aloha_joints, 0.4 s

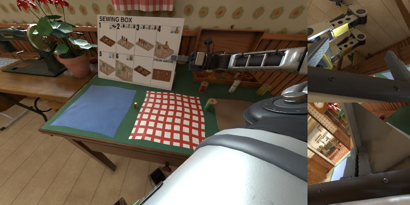R joints 51 104 -74 106 31 42 -96, 440 -391 912, 78 63 0, 54 -68 -50, 3. L joints 69 119 -52 134 133 -94 -81, 190 334 893, -8 -36 -93, 97 -23 0, 110. Torso joints 234. Base. Head -35 46. Camera 106 -46 1108, 57 -40 -72, -57 -82 0
[1.204, 2.069, -0.899, 2.342, 2.319, -1.636, -1.418, 1.00, 0.895, 1.813, -1.284, 1.851, 0.534, 0.727, -1.668, 0.03, 0.234, 0.000, 0.000, 0.000, -0.612, 0.803]

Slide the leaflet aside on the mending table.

[1.204, 2.070, -0.899, 2.342, 2.319, -1.636, -1.418, 1.00, 0.898, 1.810, -1.290, 1.852, 0.539, 0.727, -1.684, 0.27, 0.233, 0.000, 0.000, 0.000, -0.612, 0.803]
